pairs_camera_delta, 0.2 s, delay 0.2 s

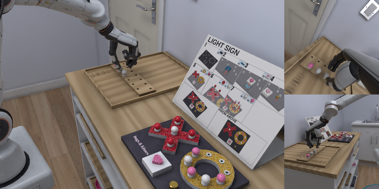R -83 -138 1242, 0 84 53, 88 -25 39, 31, tips 21 41 176, 34 93 178, 9 92 178, -14 57 94, -30 55 85. Base. Camera 639, 0 -84 -54

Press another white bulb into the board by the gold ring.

position x=-1 y=+7 z=+6 rotation rx=+0.5 ry=-0.1 rz=+0.0 grip=-1 thumb thumb_x=+0 thumb_y=+0 thumb_z=+0 index index_x=-1 index_y=-1 index_z=+0 middle middle_x=+0 middle_y=+0 middle_z=+0 ring ring_x=+0 ring_y=+0 ring_z=+0 little little_x=+0 little_y=+1 little_z=-1 | base forward=+0 left=+0 turn_left=+0.0
